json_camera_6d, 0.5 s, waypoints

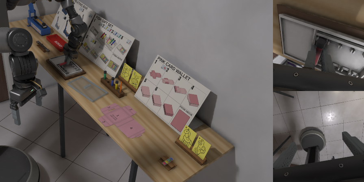R -393 75 1155, -12 79 60, -39 52 -76, 110. L -472 -199 2155, -40 66 64, 58 72 -39, 14. Base. Camera 1226, 11 -79 -60
{"right": {"position": [-0.393, 0.075, 1.155], "rotation": [0.915, 0.319, -0.247, -0.387, 0.519, -0.762], "gripper": 0.110}, "left": {"position": [-0.472, -0.199, 2.155], "rotation": [0.714, -0.211, 0.668, 0.575, 0.721, -0.386], "gripper": 0.014}, "base": [0.000, 0.000, 0.000]}

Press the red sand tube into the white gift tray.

{"right": {"position": [-0.393, 0.075, 1.154], "rotation": [0.915, 0.319, -0.247, -0.387, 0.519, -0.762], "gripper": 0.110}, "left": {"position": [-0.473, -0.196, 2.158], "rotation": [0.711, -0.212, 0.670, 0.579, 0.717, -0.387], "gripper": 0.029}, "base": [0.000, 0.000, 0.000]}
